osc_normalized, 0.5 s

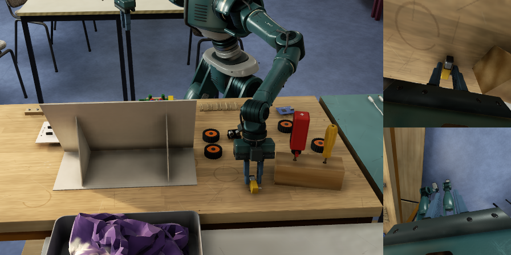R 342 -191 204, 0 0 -100, -1 -100 0, 30. L 356 729 24, 9 19 -98, -89 46 0, 25. Base. Camera 1021 1509 844, -43 -73 -54, -86 51 0

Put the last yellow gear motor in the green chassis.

[0.000, 0.000, 0.000, 0.000, 0.000, 0.000, 0.45, 0.000, 0.000, 0.000, 0.000, 0.000, 0.000, 0.78, 0.000, 0.000, 0.000]
